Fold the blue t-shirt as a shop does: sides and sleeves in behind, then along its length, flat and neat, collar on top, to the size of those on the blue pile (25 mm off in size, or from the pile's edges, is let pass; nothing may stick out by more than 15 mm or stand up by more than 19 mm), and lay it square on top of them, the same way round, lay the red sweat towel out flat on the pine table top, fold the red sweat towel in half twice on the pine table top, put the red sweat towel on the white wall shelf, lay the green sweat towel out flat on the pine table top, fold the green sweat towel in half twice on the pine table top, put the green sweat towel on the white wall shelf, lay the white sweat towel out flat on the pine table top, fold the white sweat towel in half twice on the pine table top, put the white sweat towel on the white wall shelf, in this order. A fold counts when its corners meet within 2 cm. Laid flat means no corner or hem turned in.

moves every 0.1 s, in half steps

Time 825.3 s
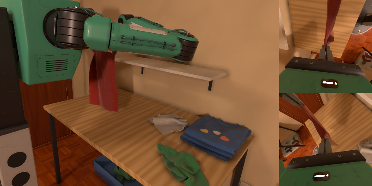C518 R458535530462579548590520538003e538515435 L422534565512598512432517429004e334505594

R569502521506492485500 L568502523506500496500
R585504526508490482500 L583504530507500494500
R586506529511490481500 L583506530507500494500
R579508528511490481500 L577508529508500492500
R569510526509490480500 L570510530508500492500
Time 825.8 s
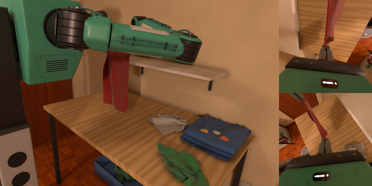C518 R479537538470580551588503547003e539515430 L443536573516597517433523430004e350507596

R564512528510488478500 L565512531508500492500
R560516528510488478500e500498500 L557516529508500492500e538504499
R555520528509490480500e500500500 L553522529508500492500
R551532529508486477500e498510505 L550532531508500492500
R544546528506482476500e495518511 L544548530507500494500
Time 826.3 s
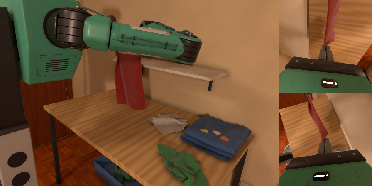C518 R495543547479581555580482557003e539515430 L459542581521595522434531431004e360509595

R530558522505482478500e495518511 L530560522504500495500
R514564508505482478500 L512566507504500495500
R487562484505484483500 L487562485
R466558463504486486500 L465558465
R457558453503484488500 L455556454
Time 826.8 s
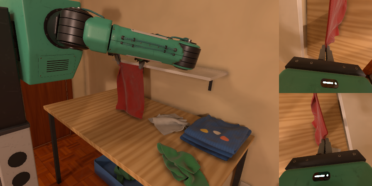C518 R496560546484582555566467567003e538522428 L460559581524594525435535432004e358517595

R457554453502482490500 L455554452
R456556455500482491500 L457554453
R458554456500482491500 L458552456
R457550453500480489500 L456548457
R455548452500480489500 L455548452
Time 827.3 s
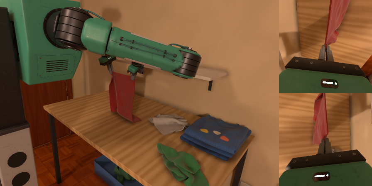C518 R485575534483583554550461577003e538529422 L449574569524594525435535432004e351525593

R455548452500482489500 L454548451e481520494
R455548452500482489500 L454548451
R455550452500480489500e496516489 L455548452
R457550453500480489500 L455550452
R456550455500480489500 L456550455
